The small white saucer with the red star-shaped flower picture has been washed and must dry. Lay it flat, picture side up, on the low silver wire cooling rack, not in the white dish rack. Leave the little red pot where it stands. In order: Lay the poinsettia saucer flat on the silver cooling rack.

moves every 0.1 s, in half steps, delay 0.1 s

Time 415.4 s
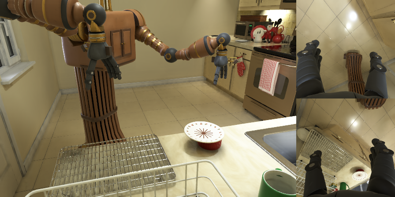C523 R451563437501600500552500585126t500425645i523574647m500574647r477574647e368495452 L602601547500600500447500415126t500576645i523426647m500426647r477426647e533571589

hold
Rt500498499i500503499m500503499r500503499
Rt500490494i500510495m500510495r500510495
Rt500481487i500520489m500520489r500520489
Rt500476482i500524484m500524484r500524484
Rt500480484i500520486m500520486r500520486
Ri500511491m500511491r500511491
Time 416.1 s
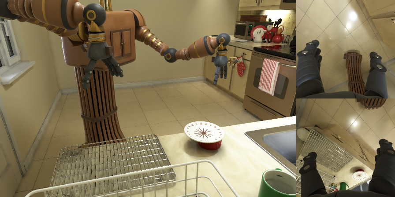C523 R451563437501600500552500585126t500410636i523591638m500591638r477591638e368495452 L602601547500600500447500415126t500576645i523426647m500426647r477426647e533571589

hold
hold
hold
hold
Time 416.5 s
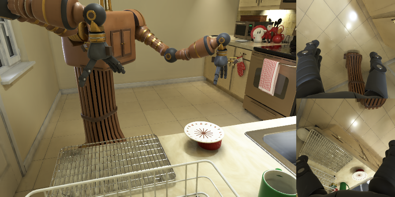C523 R451563437501600500552500585126t500398625i523602629m500602629r477602629e368495452 L602601547500600500447500415126t500576645i523426647m500426647r477426647e533571589

R501498496499500498500
R502496491499500496500
R504496484496500495500
R506494477496500493500 L498498501
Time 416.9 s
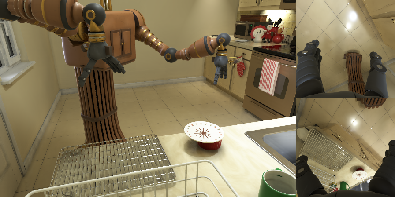C523 R452563436502600500552499585126t500398625i523602629m500602629r477602629e367497452 L602601547500600500447500415126t500576645i523426647m500426647r477426647e533571589

R506492471495498491500
R509492466495498491500
R509490460495500489500
R510488456492500488500
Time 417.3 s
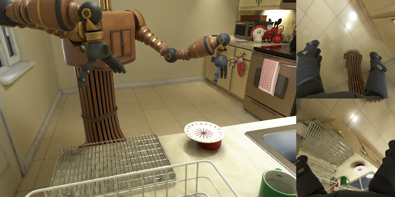C523 R454561429508600497551499586126t500398625i523602629m500602629r477602629e366501451 L602601547500600500447500415126t500576645i523426647m500426647r477426647e533571589

R511490449492500486500
R510490445491500484500
R509492443491500484500
R510494441491502484500e504562493
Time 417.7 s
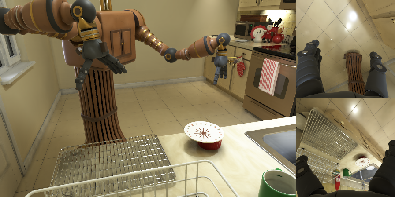C523 R456559418519598491551498586126t500398625i523602629m500602629r477602629e365512450 L602601547500600500447500415126t500576645i523426647m500426647r477426647e533571589

R510496439490502486500e508562492
R510498439490502486500e514566492
R512502439492502486500
R514508440492502486500
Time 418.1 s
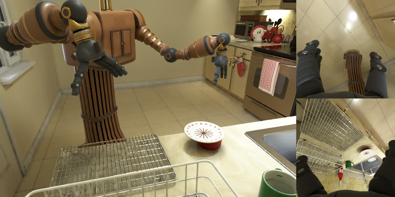C523 R459558404530594485552497586126t500398625i523602629m500602629r477602629e367526448 L602600547500600500447500415126t500576645i523426647m500426647r477426647e533571589

R517512441492502488500
R514516448493502490500 L496498501
R522520454495500489500 L499496504
R536524457495500491500
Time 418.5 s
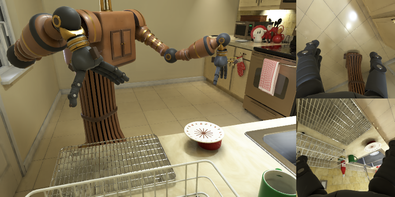C523 R461561391539590480553496585126t500398625i523602629m500602629r477602629e374541447 L602601546500600500447500415126t500576645i523426647m500426647r477426647e533571589

R545530460496498493500 L505502503
R549532467498496494500
R549532476499498496500
R551532483499496496500 L498496499
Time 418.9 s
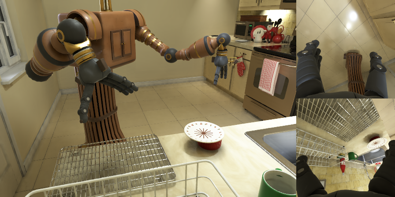C523 R472568382545587480550494586126t500398625i523602629m500602629r477602629e390555446 L602601547500600500447500415126t500576645i523426647m500426647r477426647e533571590

R556534493501494498500 L498498499
R566532498502492499500
R574528506500490500500
R577524514501490502500
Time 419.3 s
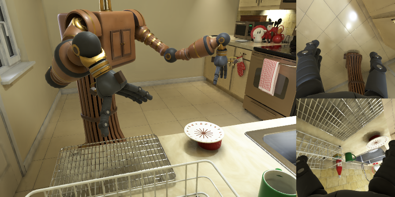C523 R485575380548586484546492589126t500398625i523602629m500602629r477602629e407562448 L602600547500600500447500415126t500576645i523426647m500426647r477426647e533571589

R577520522501488502500
R578516528501486504500
R577512530501486504500
R576508535499486504500
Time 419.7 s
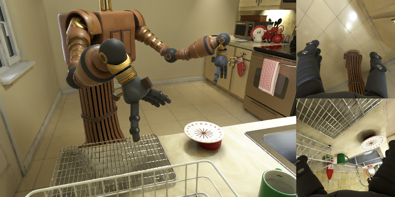C523 R502580384547588489537491593126t500398625i523602629m500602629r477602629e426564451 L602600547500600500447500415126t500576645i523426647m500426647r477426647e533571589

R573506538499486504500
R567502539499486504500
R561498539499486504500
R556496538499486502500 L498498501
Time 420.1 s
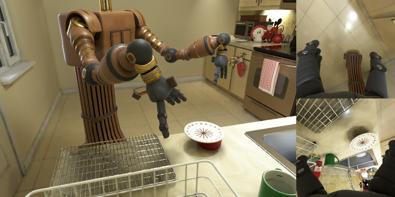C523 R519582392545589495526493596126t500398625i523602629m500602629r477602629e441562456 L602601547500600500447500415126t500576645i523426647m500426647r477426647e533571589

R552494535499486502500
R544494531499488504500
R535494530499490504500
R528494525499492502500 L500500500
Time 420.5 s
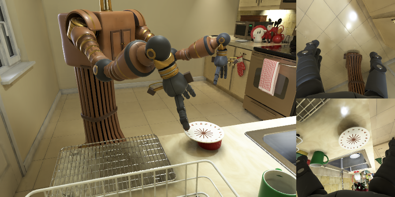C523 R530581400543590499516494598126t500398625i523602629m500602629r477602629e452559460 L602601547500600500447500415126t500576645i523426647m500426647r477426647e533571589

R522496519500494500500
R516496512500496500500
R508496506
R501498504 L498498501
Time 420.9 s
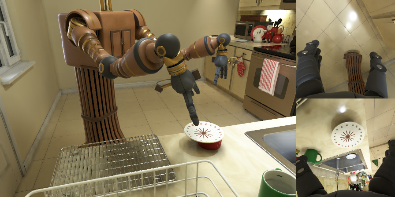C523 R536580404542591500511494599126t500398625i523602629m500602629r477602629e456557462 L602601547500600500447500415126t500576645i523426647m500426647r477426647e534571589

hold
hold
hold
hold
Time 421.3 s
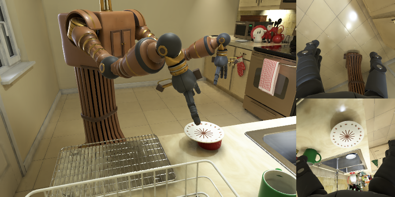C523 R536580405541591500511494599126t500398625i523602629m500602629r477602629e456557462 L602601547500600500447500415126t500576645i523426647m500426647r477426647e533571589

R498500499 L499500498
R498502499
R500504500 L499498498
R504508501499498502500t500501501i500499500m500499500r500499500
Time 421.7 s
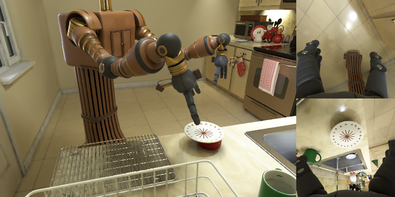C523 R536581405541591500511494599126t500398625i523602629m500602629r477602629e456558462 L602601547500600500447500415126t500576645i523426647m500426647r477426647e533571589

R507512504
R517518508499498504500t500502501i500499500m500499500r500499500
R521524507500498506500t500502502i500501500m500501500r500501500 L502500501
R521526502499498504500t500501501i500499500m500499500r500499500
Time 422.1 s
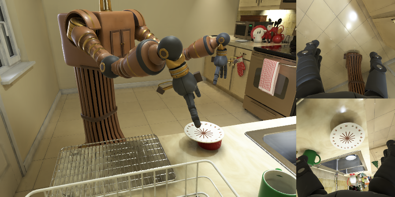C523 R537584405539592500510495599126t500398626i523598631m500598631r477598631e458557463 L602600547500600500447500415126t500576645i523426647m500426647r477426647e533571589

R521530502499498504500t500503503i500497502m500497502r500497502 L500500500
R518530505499498504500t500501501i500501500m500501500r500501500
R516530504497498505500t500507505i500498502m500498502r500498502 L498498501
R513532503t500503503i500496502m500496502r500496502
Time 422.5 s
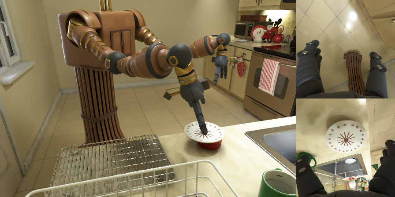C523 R542591406536593501509496600126t500401628i523597632m500597632r477597632e462553465 L602601547500600500447500415126t500576645i523426647m500426647r477426647e533571589

R513530501499500502500t500504503i500499501m500499501r500499501
R508528500499500502500t500509506i500497502m500497502r500497502
R504526501t500501500i500501499m500501499r500501499
R501526502t500505504i500497502m500497502r500497502
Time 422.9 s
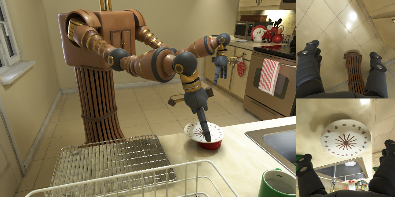C523 R545598406533594500508497600126t500406632i523596633m500596633r477596633e465550466 L602601547500600500447500415126t500576645i523426647m500426647r477426647e533571589

R498522501t500499500i500500499m500500499r500500499
R498518501t500500501i500497501m500497501r500497501
R500510500i500497501m500497501r500497501
R500506500t500508505i500497502m500497502r500497502
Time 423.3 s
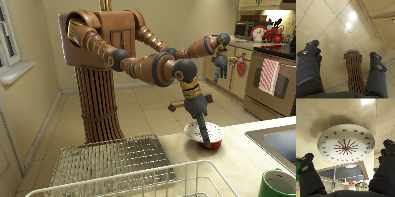C523 R545603406533594500508497600126t500408633i523593634m500593634r477593634e465551467 L602601547500600500447500415126t500576645i523426647m500426647r477426647e533571589

Rt500500501i500501500m500501500r500501500
Rt500499499i500499500m500499500r500499500
hold
Ri500499500m500499500r500499500
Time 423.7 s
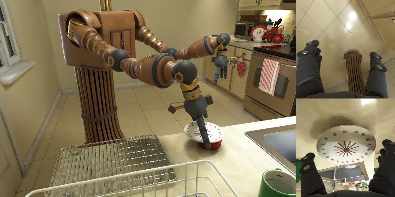C523 R545604406533594500508497600126t500409635i523592635m500592635r477592635e465551467 L602601547500600500447500415126t500576645i523426647m500426647r477426647e533571589

hold
Rt500502502i500497502m500497502r500497502
R501500502t500500501i500501500m500501500r500501500
R499502504t500503502i500499501m500499501r500499501
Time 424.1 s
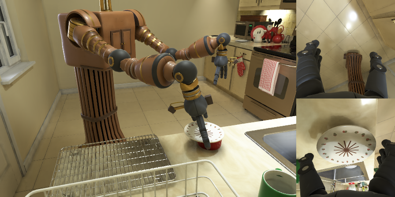C523 R545604406533594500508497600126t500408634i523590636m500590636r477590636e465551467 L602601547500600500447500415126t500576645i523426647m500426647r477426647e533571589

R500502506t500505504i500497503m500497503r500497503
Rt500506505i500495504m500495504r500495504
Ri500495504m500495504r500495504
R500500500t500504502i500497501m500497501r500497501
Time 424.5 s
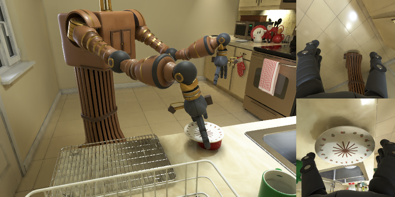C523 R545604407533594500508497600126t500411637i523588638m500588638r477588638e465553467 L602601547500600500447500415126t500576645i523426647m500426647r477426647e533571589

Rt500509504i500494503m500494503r500494503
Rt500510506i500492505m500492505r500492505
Rt500511505i500490506m500490506r500490506
Rt500509503i500490505m500490505r500490505
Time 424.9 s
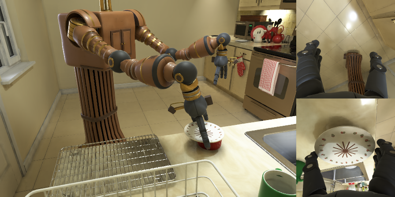C523 R545605407533594500508497600126t500419642i523582642m500582642r477582642e465552467 L602601547500600500447500415126t500576645i523426647m500426647r477426647e533571589

Rt500501500i500502499m500501499r500502499
Rt500502502i500502499m500499500r500503499
Rt500507503i500499500m500497501r500501499
Rt500509504
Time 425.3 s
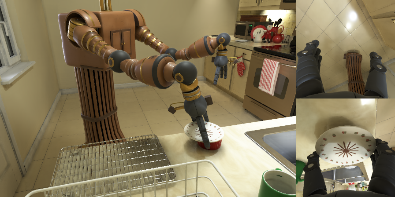C523 R545605407533594500508497600126t500422643i523578644m500579643r477578644e465552467 L602601547500600500447500415126t500576645i523426647m500426647r477426647e533571589

Rt500511504i500495502m500493503r500495502
Ri500494503m500491504r500495502
Rr500496502
Ri500494503
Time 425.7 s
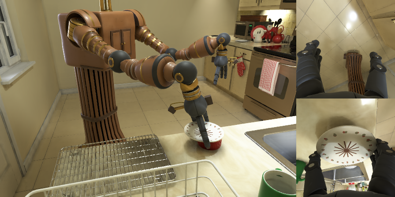C523 R545604407533594500508498600126t500425645i523577644m500579644r477575645e465552467 L602601547500600500447500415126t500576645i523426647m500426647r477426647e533571589

Rm500491504r500498501
hold
hold
R500498500
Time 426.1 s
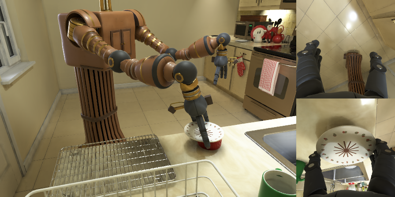C523 R545604407533594500508497600126t500424644i523577645m500578644r477574646e465552467 L602600547500600500447500415126t500576645i523426647m500426647r477426647e533571589

R500494500
R500488500
R501482502
R501478502
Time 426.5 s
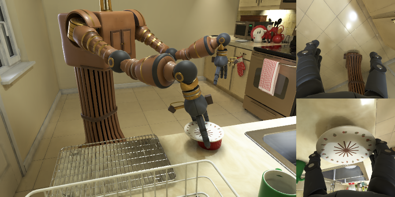C523 R545604407533594500508497600126t500424644i523577645m500578644r477574646e465552467 L602601547500600500447500415126t500576645i523426647m500426647r477426647e533571589

R501476502 L499498502
R498474501500498500500
R494474500
R486476496
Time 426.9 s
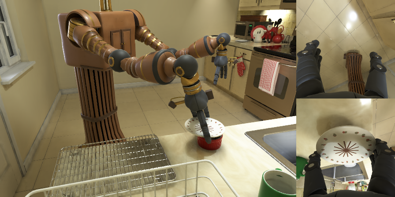C523 R546599407533594500508497600126t500424644i523577645m500578644r477574646e465551467 L602600547500600500447500415126t500576645i523426647m500426647r477426647e533571589

R481480493
R476482494
R471484494
R466492489
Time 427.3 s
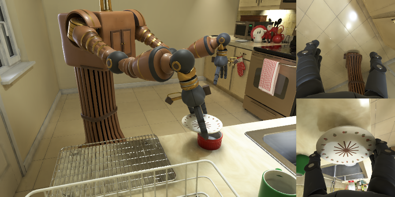C523 R542594406533594500508497600126t500424644i523577645m500578644r477574646e463554466 L602601547500600500447500415126t500576645i523426647m500426647r477426647e533571589

R463496486
R458498485
R456498485
R453498486
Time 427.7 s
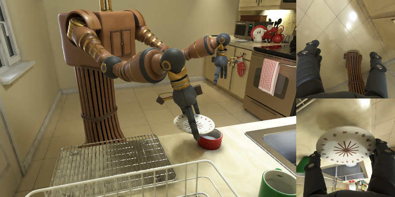C523 R534594403533594500508497600126t500424645i523577645m500578644r477574646e457558463 L602601547500600500447500415126t500576645i523426647m500426647r477426647e533571589

R451496487
R446494484
R443494481
R443496481
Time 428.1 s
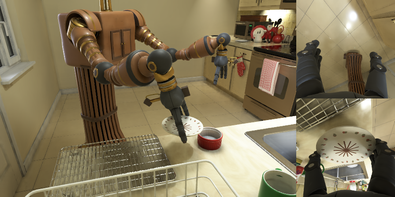C523 R523593399533594500508497600126t500424645i523577645m500578644r477574646e448564460 L602601547500600500447500415126t500576645i523426647m500426647r477426647e533571589

R443496483
R439498482m500490504
R434500481
R436500481
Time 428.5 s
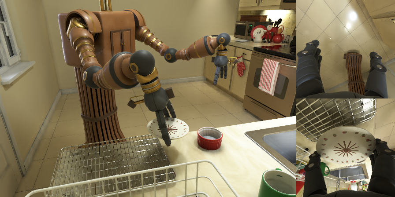C523 R510593395533594500508498600126t500424645i523577645m500578644r477574646e438567456 L602601547500600500447500415126t500576645i523426647m500426647r477426647e533571589

R438500480501500502500
R440502479
R443504481502500501500
R445508482
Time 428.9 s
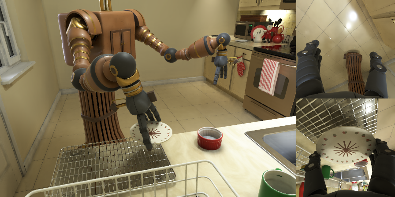C523 R496594390532595500508497600126t500424644i523577645m500578645r477574646e426568453 L602601547500600500447500415126t500576645i523426647m500426647r477426647e533571589

R445510482
R448510484501500502500
R450512485
R452514484
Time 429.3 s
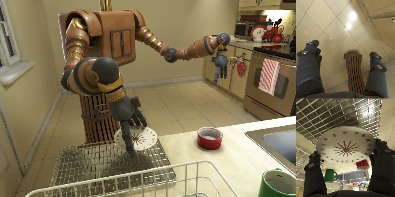C523 R484596386532595501508496600126t500424644i523576645m500578645r477574646e416567451 L602600547500600500447500415126t500576645i523426647m500426647r477426647e533571589

R452516484501500502500
R457516487
R461516488
R468516490502500501500
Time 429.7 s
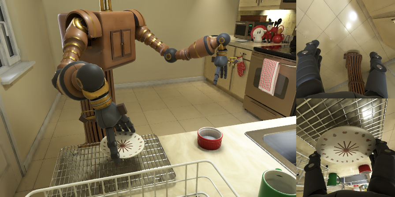C523 R473600383531595501508496600126t500424645i523576645m500578645r477574646e408567450 L602601547500600500447500415126t500576645i523426647m500426647r477426647e533571589

R473514493
R478514496
R482512497
R489508497
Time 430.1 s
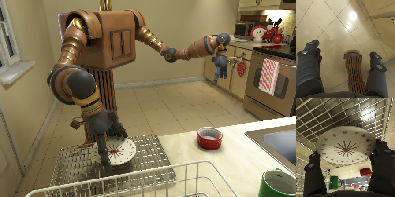C523 R467604381530595503508495600126t500424645i523576645m500578645r477574646e404566450 L602601547500600500447500415126t500576645i523426647m500426647r477426647e533571589

R496506499501500502500
R498506501
hold
hold
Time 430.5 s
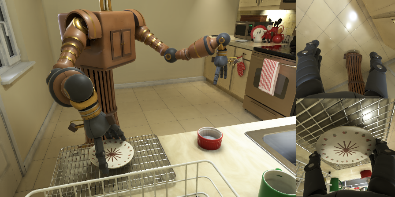C523 R466606380529596503508495600126t500424645i523576645m500578645r477574646e404566450 L602600547500600500447500415126t500576645i523426647m500426647r477426647e533571589

hold
hold
hold
hold
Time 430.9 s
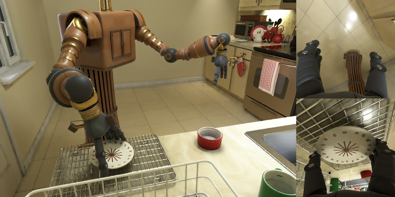C523 R466606380529596503508495600126t500424645i523576645m500578645r477574646e404566450 L602600547500600500447500415126t500576645i523426647m500426647r477426647e533571589

hold
hold
R497498503
R496504501499500498500
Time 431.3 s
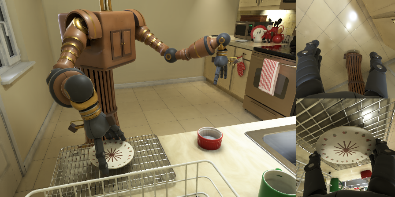C523 R466606380529596503508495600126t500424645i523576645m500578645r477574646e404566450 L602601547500600500447500415126t500576645i523426647m500426647r477426647e533571589

R498508501499500496500
R501508502
R500504500499500498500
R500504500499500498500
